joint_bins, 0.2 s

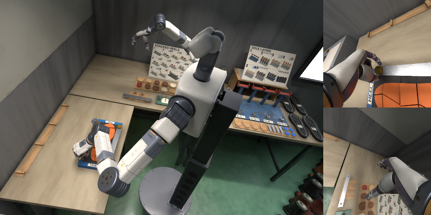R joints 72 62 -43 112 -112 94 -141, 538 -317 432, 0 0 -100, 100 0 0, 96, tips 15 -12 123, 21 106 124, 4 106 125, -13 107 122, -28 104 102. L joints 25 54 -53 107 14 -84 96, 488 347 51, 0 0 -100, -68 -73 0, 12, tips 1 -28 125, 28 -66 125, 6 -44 69, -10 -41 62, -21 -40 56. Torso joints 817. Camera -38 786 1066, 22 -70 -68, -89 -43 16

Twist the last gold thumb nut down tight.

128 128 128 128 128 128 128 255 128 128 128 128 128 128 128 128 128 128 128 128 128 128 128 128 128 128 128 128 128 128 51 135 127 128 122 128 128 128 128 128 128 128 128 128 128 128 128
